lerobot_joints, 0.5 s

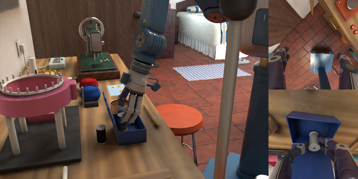R joints 136 18 108 -84 -21 8, 573 -357 66, 31 -23 -92, 57 82 -1, 22, tips 0 -19 145, 12 20 146, -12 20 146. L joints 131 0 64 0 -66 90, 659 225 204, 0 0 -100, 0 -100 0, 126, tips 0 75 145, 12 -74 147, -12 -74 147. Torso joints 678. Camera 1126 38 424, -78 -50 -37, -53 85 -2
{"right_j1.pos": 135.6, "right_j2.pos": 18.3, "right_j3.pos": 108.4, "right_j4.pos": -83.6, "right_j5.pos": -20.5, "right_j6.pos": 8.5, "right_grip.pos": 17, "right_thumb_x.pos": 0.0, "right_thumb_y.pos": -18.8, "right_thumb_z.pos": 145.0, "right_index_x.pos": 11.5, "right_index_y.pos": 20.1, "right_index_z.pos": 146.4, "right_middle_x.pos": -11.5, "right_middle_y.pos": 20.1, "right_middle_z.pos": 146.4, "left_j1.pos": 131.0, "left_j2.pos": 0.0, "left_j3.pos": 64.4, "left_j4.pos": 0.0, "left_j5.pos": -65.7, "left_j6.pos": 90.0, "left_grip.pos": 100, "left_thumb_x.pos": 0.0, "left_thumb_y.pos": 75.2, "left_thumb_z.pos": 145.4, "left_index_x.pos": 11.5, "left_index_y.pos": -74.1, "left_index_z.pos": 146.5, "left_middle_x.pos": -11.5, "left_middle_y.pos": -74.1, "left_middle_z.pos": 146.5, "t1.pos": 678.0}

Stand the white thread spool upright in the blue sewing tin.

{"right_j1.pos": 133.4, "right_j2.pos": 18.1, "right_j3.pos": 107.6, "right_j4.pos": -87.1, "right_j5.pos": -19.7, "right_j6.pos": 12.1, "right_grip.pos": 6, "right_thumb_x.pos": 0.0, "right_thumb_y.pos": -10.6, "right_thumb_z.pos": 142.1, "right_index_x.pos": 11.5, "right_index_y.pos": 13.2, "right_index_z.pos": 144.4, "right_middle_x.pos": -11.5, "right_middle_y.pos": 13.9, "right_middle_z.pos": 144.5, "left_j1.pos": 131.0, "left_j2.pos": 0.0, "left_j3.pos": 64.3, "left_j4.pos": 0.0, "left_j5.pos": -65.8, "left_j6.pos": 90.0, "left_grip.pos": 100, "left_thumb_x.pos": 0.0, "left_thumb_y.pos": 75.2, "left_thumb_z.pos": 145.4, "left_index_x.pos": 11.5, "left_index_y.pos": -74.1, "left_index_z.pos": 146.5, "left_middle_x.pos": -11.5, "left_middle_y.pos": -74.1, "left_middle_z.pos": 146.5, "t1.pos": 678.0}
